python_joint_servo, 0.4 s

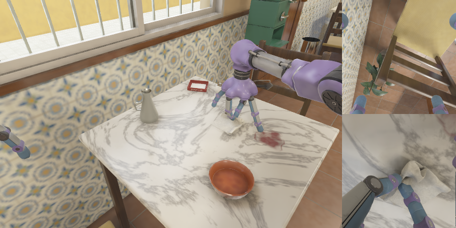R joints 40 40 35 61 -101 -81, 574 -719 781, 0 0 -100, 17 99 0, 0, tips 0 -7 180, 123 0 175, 0 11 180, -116 0 177. L joints 76 -15 19 30 -114 113, 798 75 998, 6 5 -100, -47 -88 -7, 195, tips 0 110 179, 110 0 179, 0 -110 179, -110 0 179. Camera 269 5 1326, 56 -60 -58, -74 -67 -3
right.servo_j([0.707, 0.696, 0.607, 1.057, -1.763, -1.416])
right.gripper.move(0.000)
right.move_thumb(0.000, -0.007, 0.180)
right.move_index(0.123, 0.000, 0.175)
right.move_middle(0.000, 0.011, 0.180)
right.move_ring(-0.116, 0.000, 0.177)
left.servo_j([1.321, -0.263, 0.334, 0.526, -1.985, 1.981])
left.gripper.move(0.195)
left.move_thumb(0.000, 0.110, 0.179)
left.move_index(0.110, 0.000, 0.179)
left.move_middle(0.000, -0.110, 0.179)
left.move_ring(-0.110, 0.000, 0.179)

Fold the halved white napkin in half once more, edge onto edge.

right.servo_j([0.639, 0.713, 0.773, 1.153, -1.886, -1.286])
right.move_thumb(0.000, 0.021, 0.161)
right.move_index(0.128, 0.000, 0.171)
right.move_middle(0.000, -0.027, 0.152)
left.servo_j([1.324, -0.262, 0.330, 0.525, -1.982, 1.980])
